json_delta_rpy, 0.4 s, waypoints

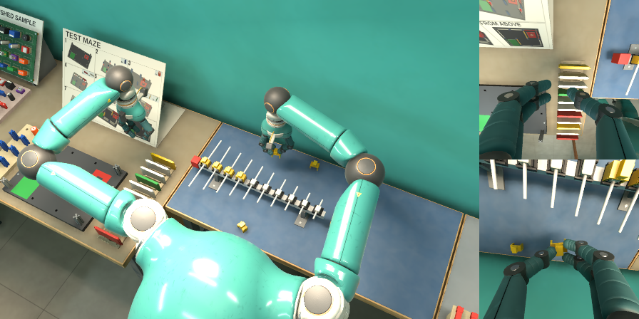R 526 71 111, 4 2 -100, -19 98 1, 8, tips 0 -12 146, 12 14 148, -12 12 147. L 368 457 168, 0 0 -100, -3 -100 0, 24, tips 0 21 146, 12 -20 147, -12 -20 147. Base. Camera -244 -263 1262, 49 30 -82, 45 -89 -5

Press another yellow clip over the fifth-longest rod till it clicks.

{"right": {"position": {"x": -87.4, "y": 21.9, "z": 15.8}, "rotation": {"roll": -0.3, "pitch": 1.6, "yaw": -10.2}, "grip": 0.00, "thumb": {"thumb_x": 0.0, "thumb_y": 11.4, "thumb_z": -4.7}, "index": {"index_x": 0.0, "index_y": -12.9, "index_z": -5.1}, "middle": {"middle_x": 0.0, "middle_y": -7.8, "middle_z": -2.9}}, "left": {"position": {"x": -0.1, "y": -0.8, "z": -0.5}, "rotation": {"roll": 0.0, "pitch": 0.2, "yaw": 0.1}, "thumb": {"thumb_x": 0.0, "thumb_y": 0.6, "thumb_z": -0.1}, "index": {"index_x": 0.0, "index_y": 0.5, "index_z": -0.1}, "middle": {"middle_x": 0.0, "middle_y": -0.1, "middle_z": -0.1}}, "base": {"forward": -0.2, "left": -0.2, "turn_left": 0.0}}
